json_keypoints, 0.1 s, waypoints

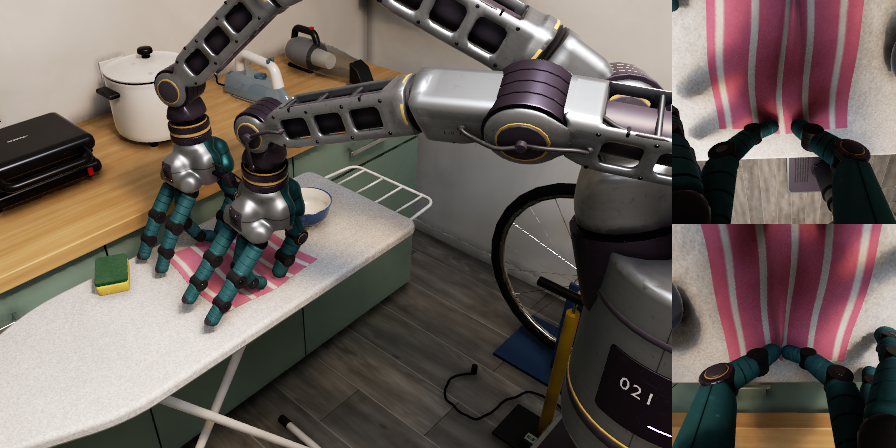R 340 -903 905, -2 6 -100, 100 -3 -3, 0, tips 0 -21 228, 37 151 217, 0 7 229, -37 152 217. L 352 -692 908, -3 -11 -99, -100 2 3, 20, tips 0 27 231, 37 -165 206, 0 -22 234, -37 -165 206. Camera 963 127 1709, -58 -59 -56, -70 71 -2
{"right": {"points": [342.7, -909.7, 1024.5, 329.9, -902.7, 905.0, 349.8, -903.2, 904.4], "thumb": [0.0, -20.6, 228.2], "index": [36.8, 151.0, 216.8], "middle": [0.0, 7.2, 228.5], "ring": [-36.8, 152.1, 216.7]}, "left": {"points": [355.7, -678.6, 1026.9, 331.9, -691.8, 908.3, 372.2, -692.6, 907.2], "thumb": [0.0, 26.8, 231.4], "index": [36.8, -165.0, 205.9], "middle": [0.0, -21.8, 233.6], "ring": [-36.8, -164.9, 206.0]}}

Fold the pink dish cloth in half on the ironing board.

{"right": {"points": [344.7, -907.1, 1021.7, 332.3, -901.8, 902.1, 352.3, -902.4, 901.6], "thumb": [0.0, -10.6, 225.2], "index": [36.9, 140.0, 223.8], "middle": [0.0, -4.8, 223.5], "ring": [-36.9, 141.0, 223.7]}, "left": {"points": [353.2, -680.2, 1021.5, 339.4, -690.0, 902.3, 359.3, -690.4, 901.7], "thumb": [0.0, 9.8, 225.4], "index": [36.9, -155.0, 213.9], "middle": [0.0, 1.2, 224.5], "ring": [-36.9, -154.9, 214.0]}}
